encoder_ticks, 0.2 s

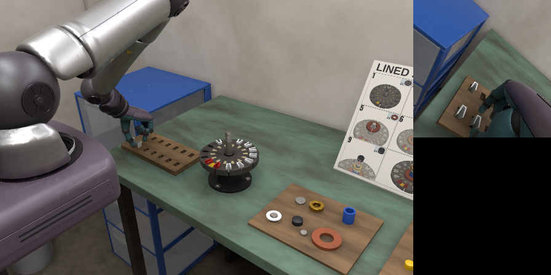R joints -7 76 47 102 56 -62 -53, 468 304 37, 0 0 -100, 100 -1 0, 16, tips 15 25 124, 15 69 126, 7 44 74, -10 40 66, -21 39 59. Torso joints 827. Base. Camera -128 -538 592, 64 60 -48, 66 -75 -6
1970,2909,2586,3210,2684,1344,1442,16,15,25,124,15,69,126,7,44,74,-10,40,66,-21,39,59,827,0,0,2048

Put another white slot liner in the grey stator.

1968,2914,2584,3207,2680,1345,1444,16,15,25,124,15,69,125,7,44,74,-10,40,66,-21,39,59,827,0,0,2048
